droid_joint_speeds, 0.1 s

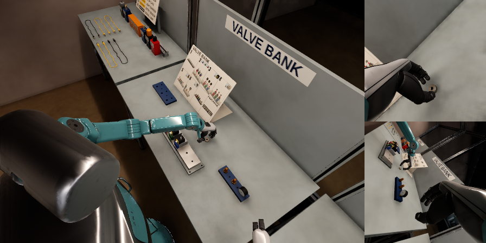R joints 7 28 8 111 71 -63 -59, 481 -260 172, 50 18 -85, 45 78 44, 30, tips 15 24 125, 24 69 125, 6 69 125. L joints 41 21 -35 68 21 -58 26, 607 234 39, 0 0 -100, -100 0 0, 31, tips 16 -24 124, 24 -70 125, 6 -70 125. Torso joints 408. Base. Camera 182 -229 977, 30 53 -79, 87 -49 0

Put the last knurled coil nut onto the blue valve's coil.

[0.00, 0.00, 0.00, 0.00, 0.00, 0.00, 0.00, 0.69, 0.000, 0.000, 0.000, 0.000, 0.000, 0.000, 0.000, 0.000, 0.000, 0.00, -0.06, -0.01, -0.22, -0.01, 0.18, -0.05, 0.68, 0.000, 0.000, 0.000, 0.000, 0.000, 0.000, 0.000, 0.000, 0.000, 0.000, 0.000, 0.000, 0.00]
